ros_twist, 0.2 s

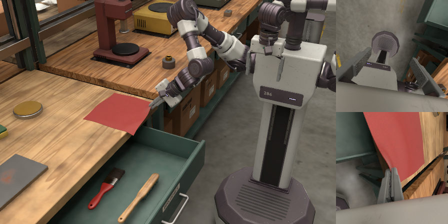R 400 -491 907, 22 -69 -69, 0 -71 70, 2. L 305 -56 1121, 0 0 -100, 0 -100 0, 104. Camera 1564 181 1757, -75 -38 -55, -45 89 0

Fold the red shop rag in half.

right_twist: {linear: {x: 0.003, y: -0.002, z: 0.004}, angular: {x: 0.06, y: -0.01, z: 0.00}}
right_gripper: {position: 0.000}
left_twist: {linear: {x: 0.000, y: 0.000, z: 0.000}, angular: {x: 0.00, y: 0.00, z: 0.00}}
left_gripper: {position: 0.104}
